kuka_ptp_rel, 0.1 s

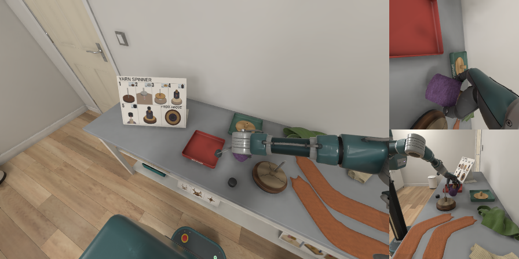R joints 95 22 -120 108 40 -74 62, 548 -44 93, 20 -53 -83, 87 48 -10, 68, tips 16 7 124, 23 93 128, 6 88 125, -10 43 56, -22 42 51. Torso joints 689. Base. Camera 125 32 628, 60 29 -75, 43 -90 0

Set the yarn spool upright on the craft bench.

PTP_REL {A1 -0.40, A2 -2.46, A3 -2.17, A4 0.84, A5 -4.08, A6 -3.74, A7 0.45}
GRIP(53.7)
